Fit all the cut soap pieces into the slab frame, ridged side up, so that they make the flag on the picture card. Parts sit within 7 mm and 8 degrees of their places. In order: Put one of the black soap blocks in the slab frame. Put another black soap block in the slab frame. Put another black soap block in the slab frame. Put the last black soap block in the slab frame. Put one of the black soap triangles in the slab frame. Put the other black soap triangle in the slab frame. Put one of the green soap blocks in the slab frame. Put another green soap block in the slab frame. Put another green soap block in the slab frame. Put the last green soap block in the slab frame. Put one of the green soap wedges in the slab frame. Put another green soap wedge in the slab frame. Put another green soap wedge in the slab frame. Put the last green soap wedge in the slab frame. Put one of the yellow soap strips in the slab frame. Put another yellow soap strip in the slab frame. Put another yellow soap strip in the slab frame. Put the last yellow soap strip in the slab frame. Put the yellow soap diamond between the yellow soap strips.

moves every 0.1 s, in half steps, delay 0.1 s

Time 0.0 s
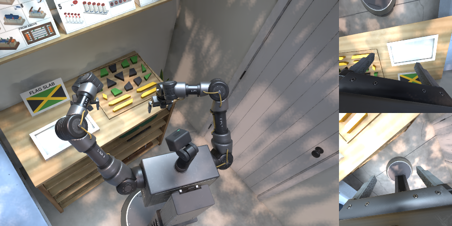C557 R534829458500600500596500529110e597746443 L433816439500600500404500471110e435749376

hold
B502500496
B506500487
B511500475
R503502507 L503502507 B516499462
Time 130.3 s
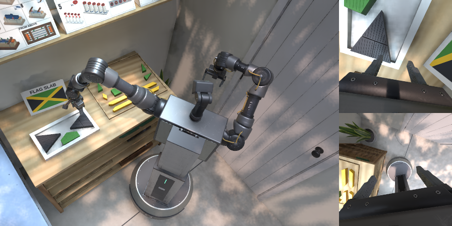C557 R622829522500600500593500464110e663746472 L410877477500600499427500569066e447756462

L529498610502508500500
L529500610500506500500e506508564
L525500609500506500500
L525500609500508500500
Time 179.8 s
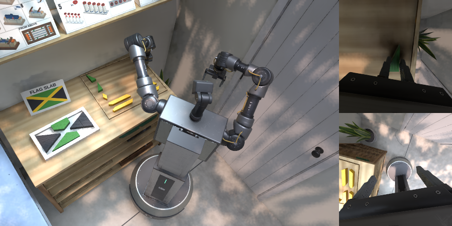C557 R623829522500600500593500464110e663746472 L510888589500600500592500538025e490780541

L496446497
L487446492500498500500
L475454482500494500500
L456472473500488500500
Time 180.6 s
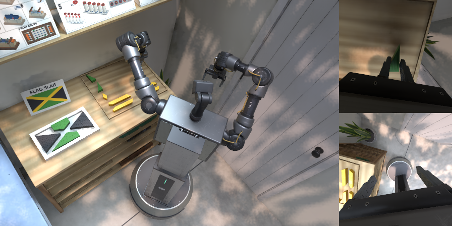C557 R623829522500600500593500464110e663746472 L498874581500600500587500548025e477771530

L413498425498474502500
L417498422498474502500
L419498420500476502500
L420498416500474500500
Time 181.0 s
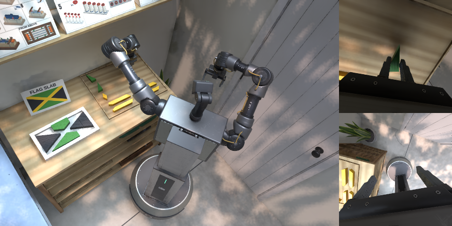C557 R622829522500600500593500464110e663746472 L480874566500600500577500564025e459773516

L422498417498474500500
L422498415498474502500
L425500413498476502500
L425500413500474502500e470484410
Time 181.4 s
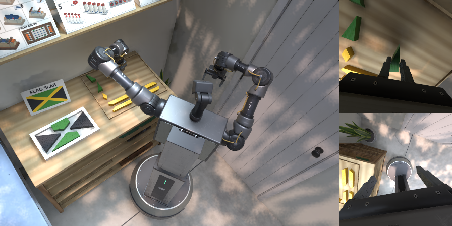C557 R622829522500600500593500464110e663746472 L462874548500600500563499578025e441778493

L423500413500474502500
L420498416500474502500
L420498418498474500500
L419496420498474500500
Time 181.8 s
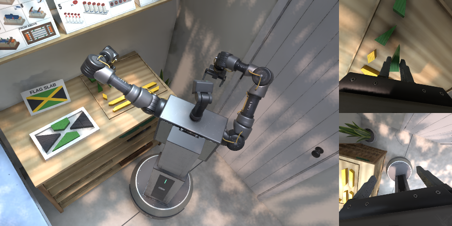C557 R623829522500600500593500464110e663746472 L448874533500600501550500587025e438773479

L417496422500474500500
L415496422500474500500
L415498422500476500500
L417500424500476502500
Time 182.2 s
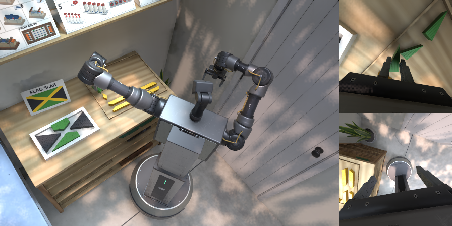C557 R623829522500600500593500464110e663746472 L431874517501600500533500594025e438769465

L417502424500474502500
L419500424500474502500
L419498420500474500500
L418498418500474500500
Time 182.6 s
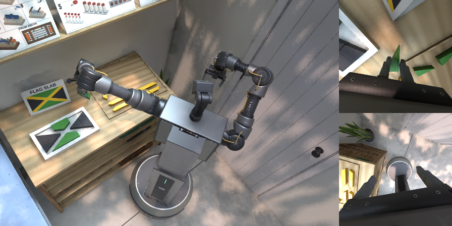C557 R622829522500600500593500464110e663746472 L414874501500600500516500599025e438768455

L418498416500474502500
L422500417498474502500
L427500413498476500500
L429500412500476500500
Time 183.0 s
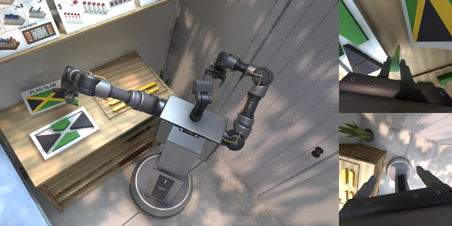C557 R622829522500600500593500464110e663746472 L398874485500600500498500600025e438770448

L429500410500474502500
L434500408500474502500
L438500405500474502500
L441502401500474500500
